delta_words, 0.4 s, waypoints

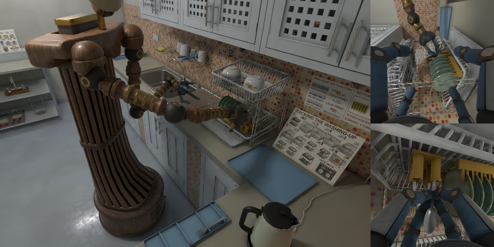R 413 844 1376, 54 55 64, -32 -56 76, 7, tips 0 -11 178, 10 0 177, -1 15 180, -13 1 179. L 62 770 1616, 68 10 -72, -56 70 -43, 129, tips 0 74 179, 74 0 179, 0 -75 179, -74 0 179. Base. Camera 980, 0 54 84, 100 0 0

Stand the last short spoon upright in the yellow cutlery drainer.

R right 1 down 1 near 1 ccw 12 tipright 1 close 7t500503498i499501499m499492496r506500497 L right 0 tipaway 0 open 1t500500500i501500500m500500500r499500500 B500500500
